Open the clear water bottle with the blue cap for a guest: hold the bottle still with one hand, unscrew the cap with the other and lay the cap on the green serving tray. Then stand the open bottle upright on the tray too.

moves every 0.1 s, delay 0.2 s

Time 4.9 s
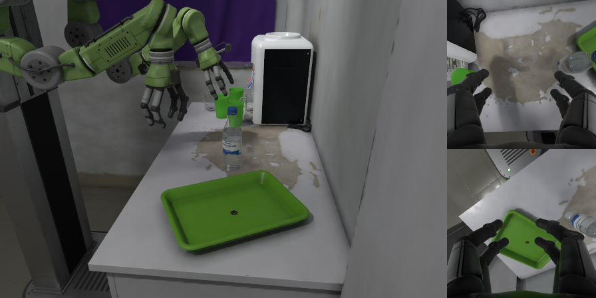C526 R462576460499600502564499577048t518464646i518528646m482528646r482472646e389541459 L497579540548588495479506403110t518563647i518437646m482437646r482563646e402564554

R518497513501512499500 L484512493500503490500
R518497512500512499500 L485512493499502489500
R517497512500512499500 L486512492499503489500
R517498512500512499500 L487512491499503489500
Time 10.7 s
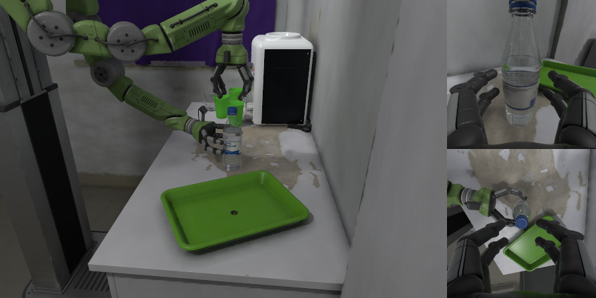C526 R505571497502600500593498463050t518467646i518533647m482533647r482467647e433529477 L502613499577507436436498423087t518552647i518449647m482449647r482551647e392565554

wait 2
Lt500496500i500502500m500502500r500498500
Lt500490500i500508500m500508500r500492500
Lt500487500i500511500m500511500r500489500
Lt500491500i500511500m500511500r500489500
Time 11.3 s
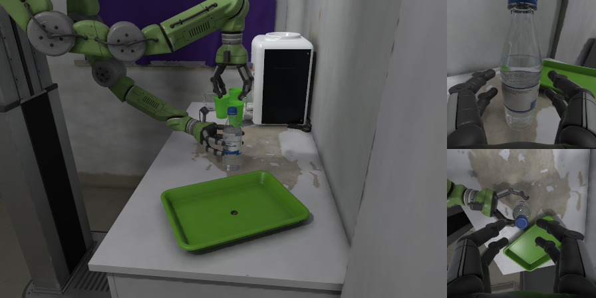C526 R505571497502600500593498463050t518467646i518533647m482533647r482467647e433529477 L503613499577507436436498423082t518548647i518450647m482450647r482550647e393565554

Lt500495500i500511500m500511500r500489500
Lt500497500i500512500m500512500r500488500
Lt500494500i500505500m500501500r500495500
Lt500495500i500498500m500498500r500500499
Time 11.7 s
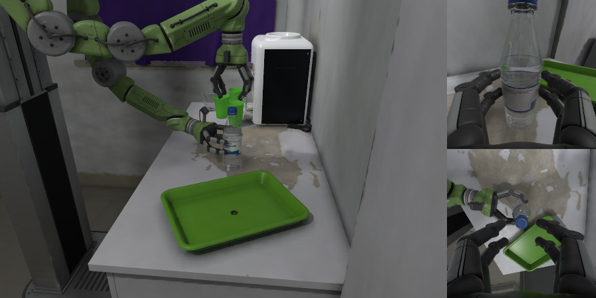C526 R505571497502600500593498463050t518467646i518533647m482533647r482467647e433529477 L503613499577507436436498423060t518539647i518463647m482462647r482537647e393565554

Lt500496499i500508498m500508498r500492498
Lt500488497i500525494m500525494r500478495
Lt500479494i500538488m500538488r500466490
Lt500476493i500538487m500538487r500464488
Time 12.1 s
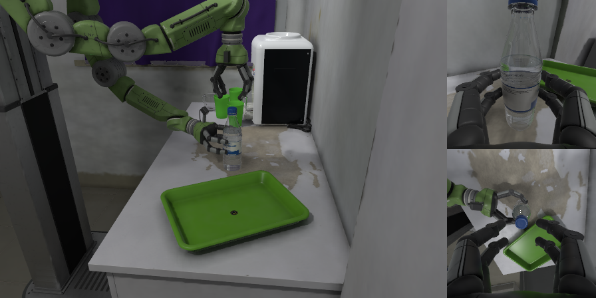C526 R505571497502600500593498463050t518467646i518533647m482533647r482467647e433529477 L503613499577507436436498423057t518536647i518464646m482463646r482536646e393565554

Li500535488m500535488r500464488
Li500534489m500534489
Lt500478494i500533490m500533490r500466489
Li500532490m500532490
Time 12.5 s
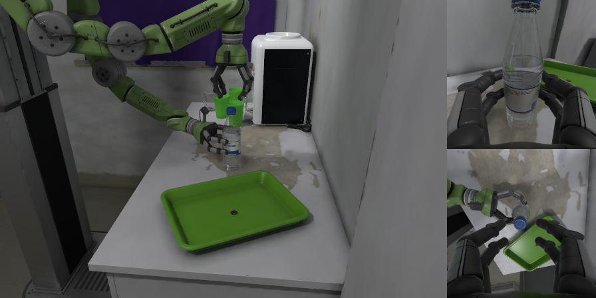C526 R505571497502600500593498463050t518467646i518533647m482533647r482467647e433529477 L503613499577507436436499423052t518535646i518467646m482466646r482534646e393565554

hold
R499500500t500502500i500497500m500497500r500503500 Lt500479495i500531491m500531491r500468490
R499501500t500505500i500495500m500495500r500505500
R498504500i500495500m500495500r500505500
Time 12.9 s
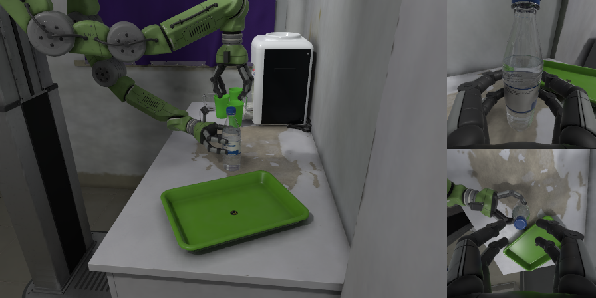C526 R505572497502600500593498463050t518467646i518532647m482532647r482468647e433529477 L503613499577507436436499423052t518535646i518466646m482466646r482534646e393565554

R497507499500499500500t500505500i500494500m500494500r500506500 Lt500480495
R497509499500498500500t500505500
R498510499500498500500t500505499i500493498m500493498r500507498
R498510500501498500500t500501500i500499500m500499500r500501500
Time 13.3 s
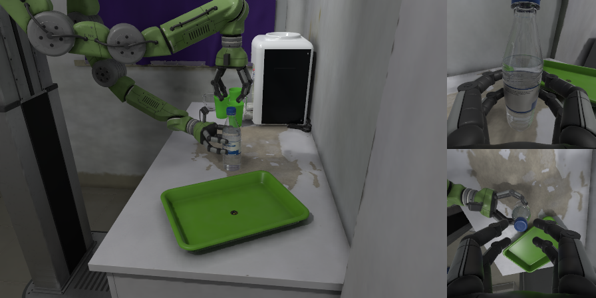C526 R504574497502600500593498464037t518473646i518526647m482526647r482474647e432530477 L503613499577507436436499423052t518535646i518466646m482466646r482534646e393565554

R498511499501498500500t500500501
R498511498500498500500t500500501
R498511498500498500500
R498509499
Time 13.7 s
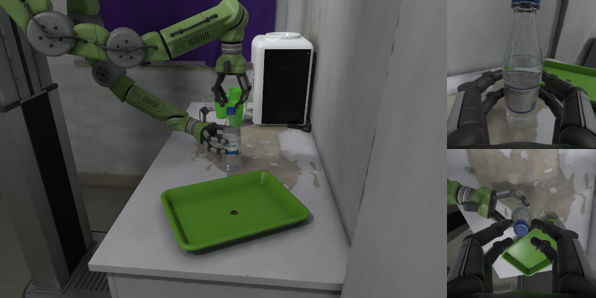C526 R504580497502600501594499467034t518475647i518524647m482524647r482476647e431533477 L503613499577507436436499423052t518535646i518466646m482466646r482534646e393565554

R498507499500499499500
R499505499
R499503500500499500500
hold
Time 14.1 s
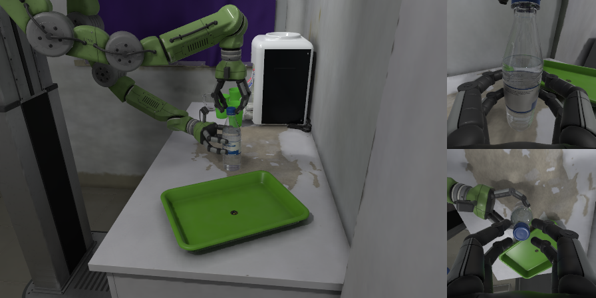C526 R504583497502600501595498469033t518475647i518525647m482525647r482475647e431535476 L503613499577507436436499423052t518535646i518466646m482466646r482534646e393565554

hold
hold
Rt500506500i500495500m500495500r500505500
hold
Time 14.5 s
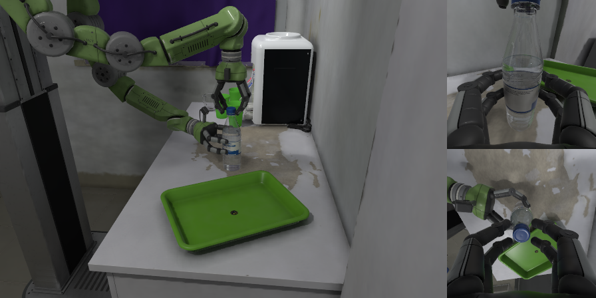C526 R504584497502600501595498469033t518475647i518525647m482525647r482475647e431535476 L503613499577507436436499423052t518535646i518466646m482466646r482534646e393565554

Rt500506500i500494500m500494500r500506500
Rt500506500i500494500m500494500r500506500
Rt500506500i500495500m500495500r500505500
Rt500506500i500494500m500494500r500506500
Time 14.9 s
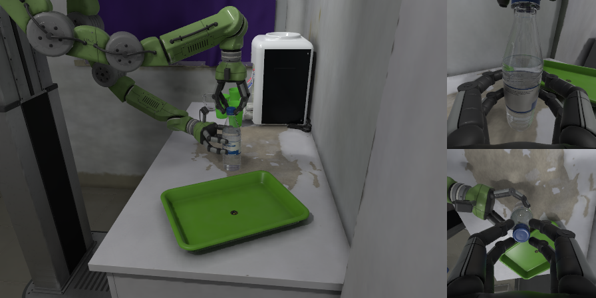C526 R504584497502600501595498469020t518483647i518519647m482519647r482481647e431535476 L503613499577507436436499423052t518535646i518466646m482466646r482534646e393565554

Rt500506500i500494500m500494500r500506500
Rt500506500i500494500m500494500r500506500
Rt500501500i500494500m500499500r500501500
Rt500500499i500494499r500500499
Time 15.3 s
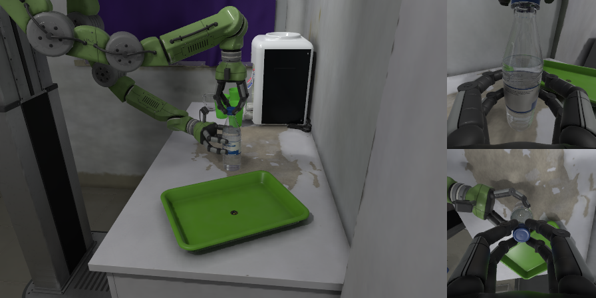C526 R504584497502600501595498469007t518489647i518512647m482514648r482486647e431535476 L503613499577507436436498423053t518535646i518466646m482466646r482534646e393565554

Rt500510495i500487494m500485494r500514494
Rt500519491i500478488m500474487r500527487
Rt500519491i500477487m500474487r500527487
hold
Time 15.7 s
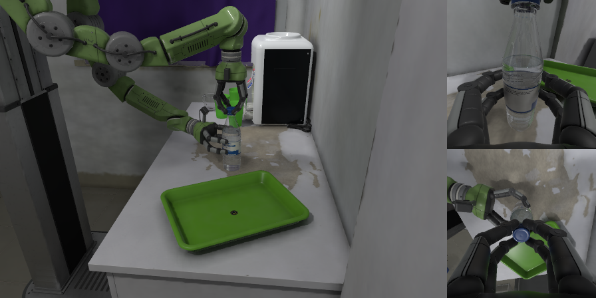C526 R504584497502600501595498469000t519493646i518508646m482511647r482488646e431535476 L503613499577507436436498423053t518535646i518466646m482466646r482534646e393565554

hold
Rt499515491i500476486m500473485r500527485
hold
Rt499515492
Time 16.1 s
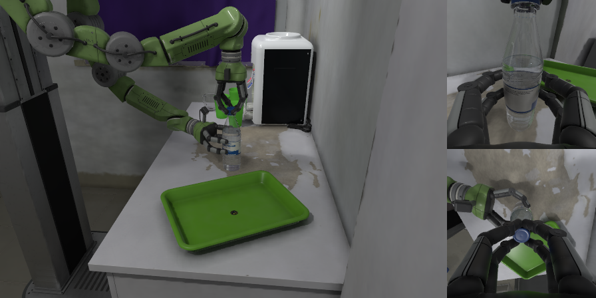C526 R504584497502600501595498470000t519495645i518508645m482511646r482489646e431535476 L503613499577507436436498423053t518535646i518466646m482466646r482534646e393565554

Rt499517490i500474484m500471483r500530483
Rt499519489i500471482m500468481r500532481
hold
R499496500
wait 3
R499497500500496500500
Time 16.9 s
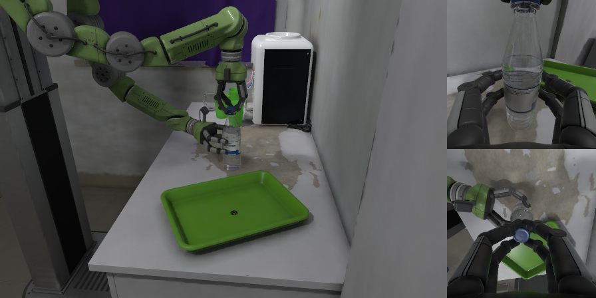C526 R504584497502600501595498470000t519496645i518507645m482510646r482490646e431535476 L503613499577507436436498423053t518535646i518466646m482466646r482534646e393565554

R498497500500490500500
R498497500500483500500
R499497500501476499500
R499497499501470500500
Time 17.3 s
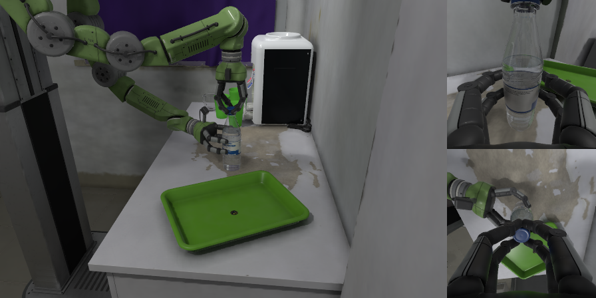C526 R504584497502600500598499479000t520498644i518506645m482510646r482490646e431534477 L503613499577507436436498423052t518535646i518466646m482466646r482534646e392565554

R498497499500468500500t498515491i500470481m500474483r500532480 L499500499
R498496499500467500500r500533480
R498497499500466500500m500478485r500529482
R499497500500466500500i500467480r500530482
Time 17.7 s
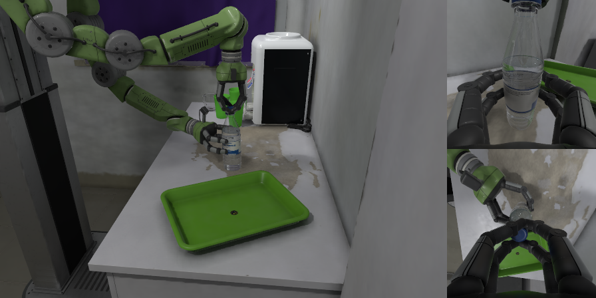C526 R505584497501600502597498523000t522502642i518509646m482500643r482493645e430533476 L503612499577507437437499423052t518535646i518467646m482466646r482534646e392565554

R498497500500466500500 Lt500478494r500467489
R498497500500466499500
R499497500500467499500i500467479m500477484
R499497500499469500500r500529481
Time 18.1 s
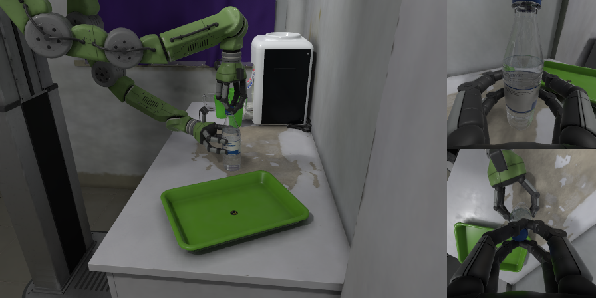C526 R505584498500600503574498567000t522504641i518509646m482500643r482494645e430532476 L503613499577507437437499423052t518535646i518467646m482466646r482534646e392565554

R499497499499472500500t496511493r500530481
R499497499500479500500
R499497499500487500500
R498497500500493500500
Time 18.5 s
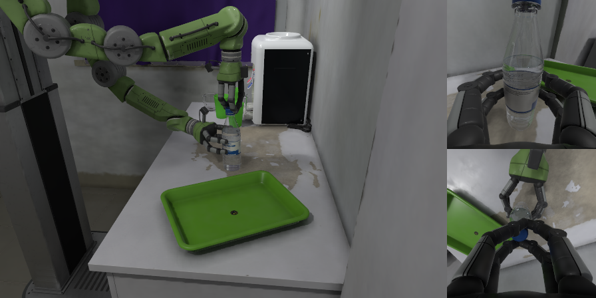C526 R505584499500600502539498592000t522505641i518509646m482500643r482494645e430531476 L503613499577507436436499423052t518535646i518467646m482466646r482534646e392565554

R498497500
hold
hold
Rt497486506i500500499m500508504r500494502
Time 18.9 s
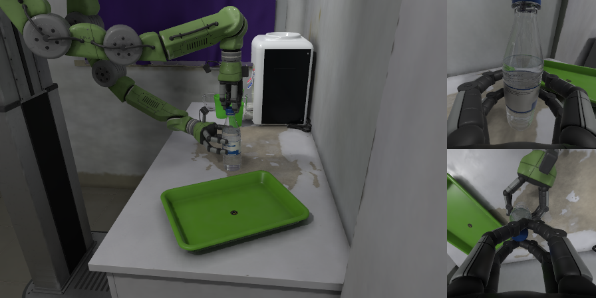C526 R505584499499600502530498595000t522505641i518510647m482500643r482494645e430530476 L503613499577507436436499423052t518535646i518467646m482466646r482534646e392565554

Ri500499499m500509504
Rt496484506i500499499m500511504r500492502
Rt494478507m500511503r500494501
Rt493477507m500508502r500499500
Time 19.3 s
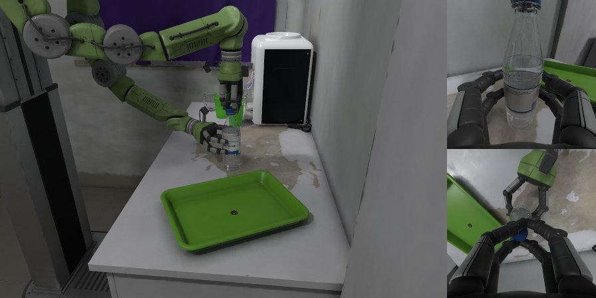C526 R505583499500600502530498595000t522499643i518512647m482504646r482489647e430530476 L503613498577507436436499423052t518536646i518467646m482466646r482534646e393565554

Rt493475507m500501500r500505498
R498501497t493476506m500497499r500512496
Rt493482504
Rt494500500m500497499r500503499
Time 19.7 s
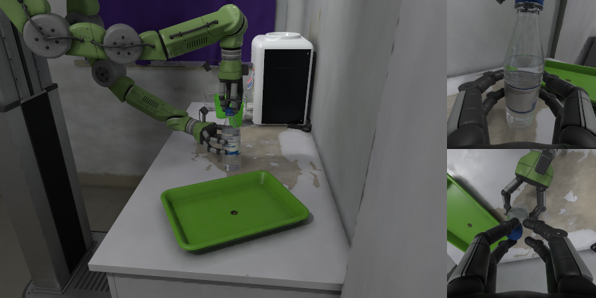C526 R505582499499600502530498595012t520482649i518510647m482513648r482488647e431530476 L503613498577507436436500423052t518536646i518468646m482466646r482535646e393565554

Rt503520495
Ri500499500
Rt507522493i500498500
Rt502517494
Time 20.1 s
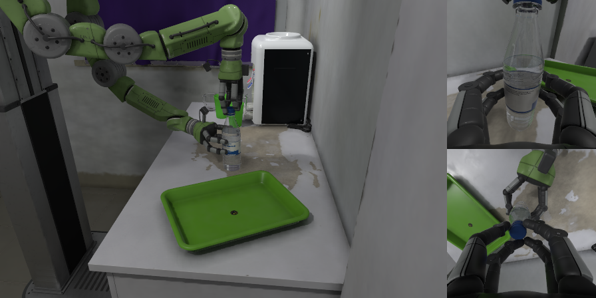C526 R505583499499600502530498595016t515479650i518512647m482511647r482498643e430530476 L503613499577507436436499423052t518536646i518467646m482466646r482535646e393565554

Rt499502499i500497499m500499500r500499500
Rt497491502i500498499m500501500r500501500
Rt497490502i500499499m500502500r500499500
Rt498493501i500501499m500503500r500499500
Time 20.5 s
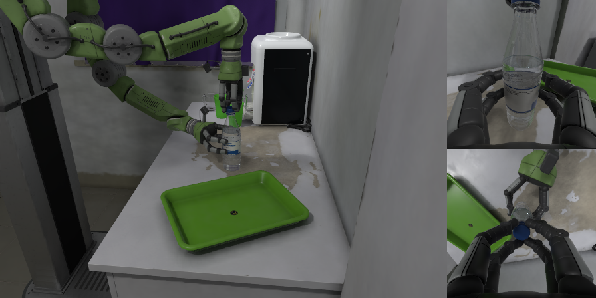C526 R505583499499600502530498595012t519486648i518514648m482511647r482496644e430530476 L503613499577507436436498423052t518535646i518467646m482466646r482534646e393565554

Rt499495500i500502499m500503500r500498500
Rt500495499i500505499m500507499r500492500
Rt501494498i500511499m500511499r500482501
Rt501494498i500514499m500513499r500474502
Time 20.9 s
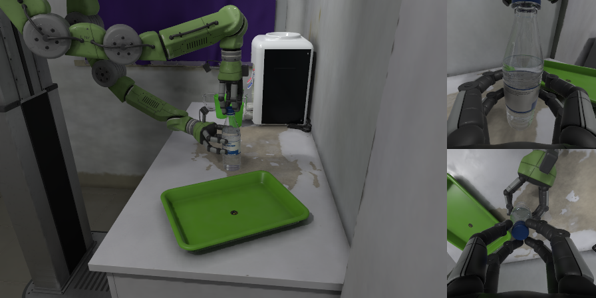C526 R505583499499600502530498595022t516477649i518515647m482513647r482495644e430530476 L503613499577507436436499423052t518535646i518467646m482466646r482534646e393565554

Rt501498498i500509500m500510500r500473502
Rt501500499r500487501
Rm500502500r500499501
Rt501501500r500505501
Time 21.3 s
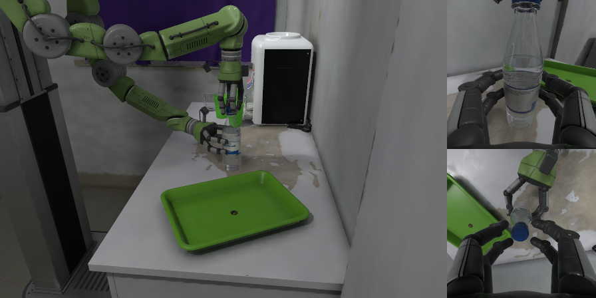C526 R505583499499600502530498595040t518471647i518527646m482526646r482469646e430530476 L503613499577507436436499423052t518535646i518467646m482466646r482534646e393565554

hold
hold
hold
hold
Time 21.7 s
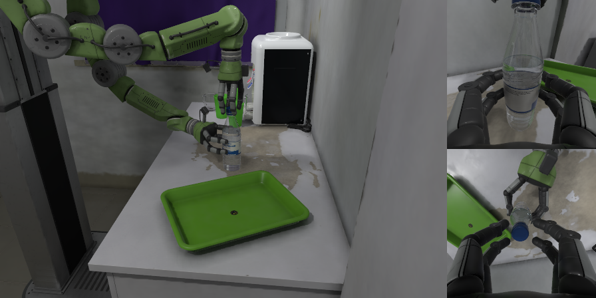C526 R505583499499600502530498595039t519473647i518528647m482527646r482472647e430530476 L503613499577507436436498423052t518535646i518467646m482466646r482534646e393565554

hold
hold
R499500499
hold
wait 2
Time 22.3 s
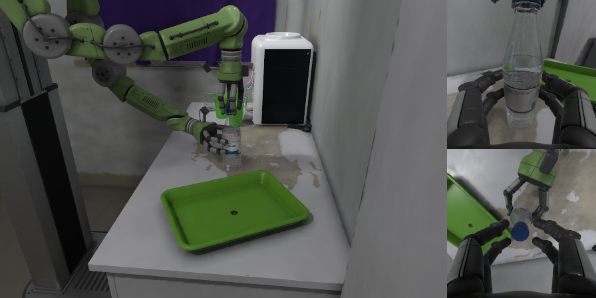C526 R505583499499600502530498595039t519473647i518528647m482527646r482473647e430530476 L503613499577507436436498423052t518535646i518467646m482466646r482534646e393565554

R498499499500506500500
R498499499500514500500
R498500499500526500500
R499499499500536500500
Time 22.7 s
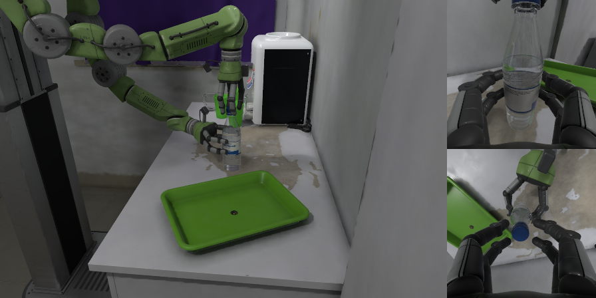C526 R505583498499600502540499592039t519473647i518528647m482527646r482473647e430531476 L503613499577507436436498423052t518535646i518467646m482466646r482534646e393565554

R499499499500544500500
R498500499500547499500
R498500499500549499500
R499499499500548500500
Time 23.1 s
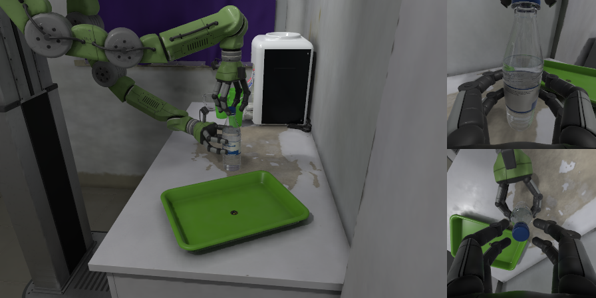C526 R505583497501600502585498552039t519473647i518528647m482527646r482473647e430533476 L503613499577507436436498423052t518535646i518467646m482466646r482534646e393565554

R499498500501546500500
R499499500501542500500
R499499499500531500500
R499499498500519500500
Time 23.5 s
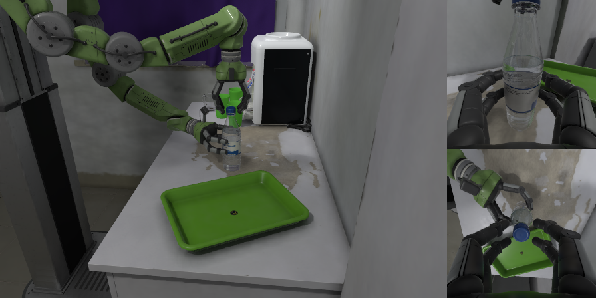C526 R504583497502600501599498486039t519473647i518528647m482527646r482473647e431536476 L503613499577507436436498423052t518535646i518467646m482466646r482534646e393565554

R498500499500508500500
R498499499500502500500
hold
hold
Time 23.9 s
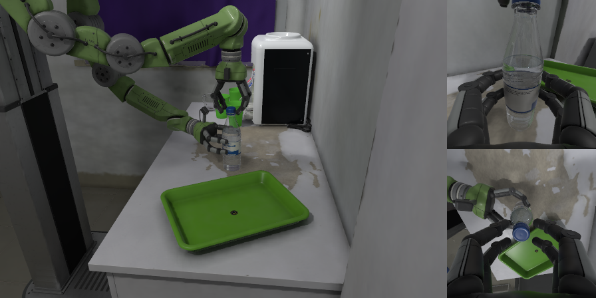C526 R504583496502600501595498469039t519473647i518528647m482527646r482473647e431536476 L503613499577507436436498423052t518535646i518467646m482466646r482534646e393565554

Rt500503500i500497500m500497500r500503500
Rt500509500i500492500m500492500r500508500
Rt500512500i500488500m500488500r500512500
Rt500512500i500488500m500488500r500512500
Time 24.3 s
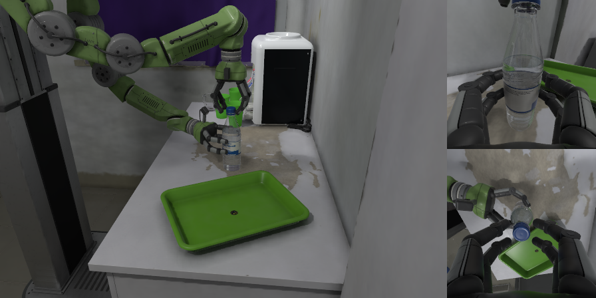C526 R504583496502600501595499469033t519476647i518525647m482524646r482475647e431536476 L503613499577507436436498423052t518535646i518467646m482466646r482534646e393565554

Rt500503499i500497499m500497499r500504499
Rt500506498i500491497m500491497r500509497
Rt500502500i500496500m500497500r500503500
Rt500505499i500494499m500494499r500506499
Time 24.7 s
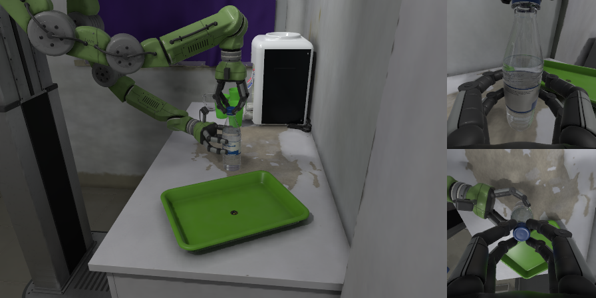C526 R504583496502600501595499469014t519486646i518515646m482515646r482485646e431536476 L503613499577507436436498423052t518535646i518467646m482466646r482534646e393565554

Rt500507498i500491497m500491497r500509497
Rt500509496i500488495m500488495r500512495
Rt500507497m500490496r500510496
Rt500507497
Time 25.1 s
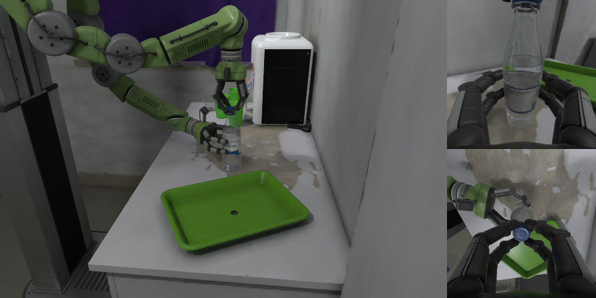C526 R504583496502600501595499469007t519489646i518512646m482511645r482489645e431536476 L503613499577507436436499423052t518535646i518467646m482466646r482534646e393565554

Rt499506498i500491497m500492497
Ri500492497m500493497r500508497
Rt499505498r500507497
Rt500505498i500493498m500494498r500506498
R499499500500497499500t500504498i500494498m500495498
R499499500500493499500
R498499499500488500500t500504499i500494498r500506498
R498499499500482500500t500502499i500496499m500497499r500503499
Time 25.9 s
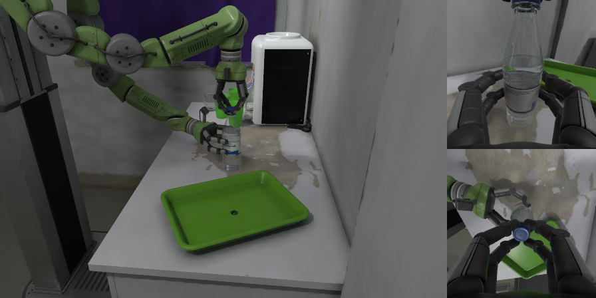C526 R504583496503600501596498473007t519489646i518512646m482511645r482489646e431536476 L503613499577507436436498423052t518535646i518467646m482466646r482534646e393565554

R499499499500476500500
R499499499500471500500
R499499499500467500500
R499500499500464500500
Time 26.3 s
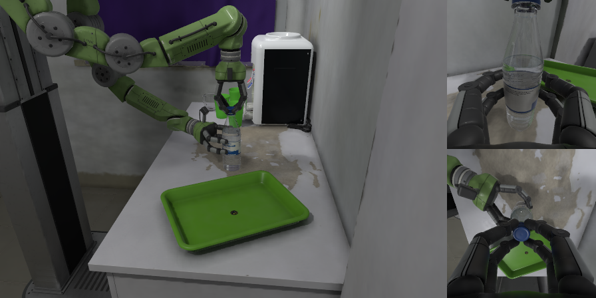C526 R504583497502600502600498502008t519489646i518512646m482511645r482489646e431535476 L503613499577507436436499423052t518535646i518467646m482466646r482534646e393565554

R498499500500462500500t499503499i500495498r500504498
R498499500499461500500t499504499i500494498m500496499r500505498
R499499500500460500500i500493497m500495498r500506498
R499499499500460500500t500505498m500494498
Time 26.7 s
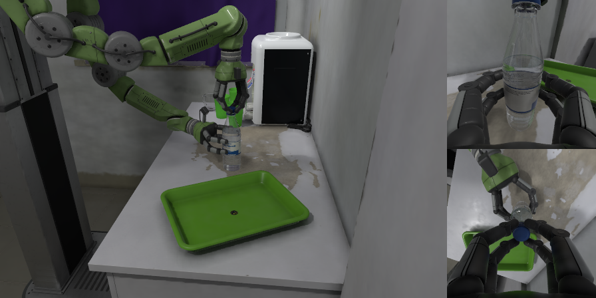C526 R505583497501600502584498554008t519489646i518512646m482511645r482489646e430534476 L503613499577507436436499423052t518535646i518467646m482466646r482534646e393565554

R499500499500460500500m500495498
R499500499500461500500t500504499i500495498m500496499
R499500499500461500500t499503499r500504499
R499499500500460500500m500497499
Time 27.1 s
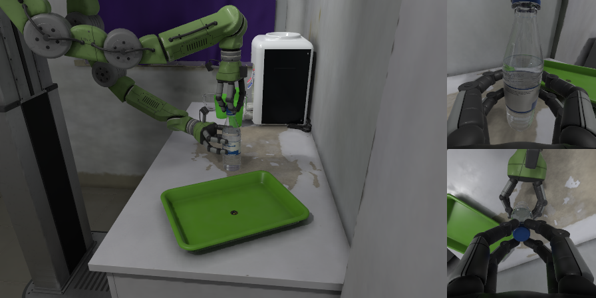C526 R505583498500600502540498592006t519490646i518512646m482510645r482489646e430532476 L503613499577507436436499423052t518535646i518467646m482466646r482534646e393565554

R498500500499460500500i500495499
R498500500500461500500t500502499i500496499m500498499r500503499
R498500500500461500500i500497499
R499500499500460500500t500501500m500499500r500502500
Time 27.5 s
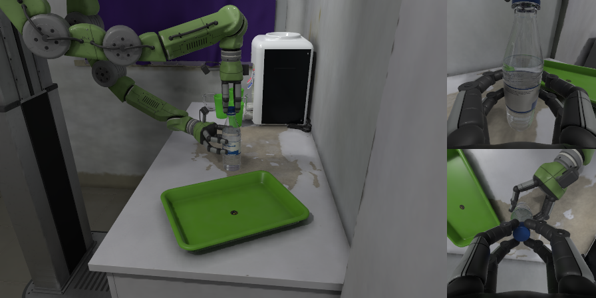C526 R505583499499600501482499598007t519489646i518512646m482510646r482489646e430530476 L503613499577507436436499423052t518535646i518467646m482466646r482534646e393565554

R499500499500460500500
R499500499500461500500
R499500499500461500500i500497499r500502499
R498500500500460500500
